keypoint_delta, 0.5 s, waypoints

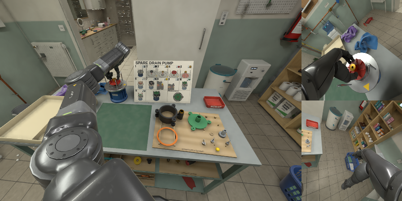R 500 117 -57, 0 100 0, 71 0 71, 96, tips 15 -12 123, 21 106 124, 4 106 125, -13 107 122, -28 104 102. L -266 390 692, 0 100 0, 99 0 -16, 38, tips 15 -21 125, 24 -74 126, 6 -73 125, -10 -40 66, -21 -39 59. Base. Head 45 40. Camera 566, -1 66 75, 100 2 0

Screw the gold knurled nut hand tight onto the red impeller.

R500500500 L499499498482501504517501498t501487498i500509499m500509498r500500499l500499499 B500500500
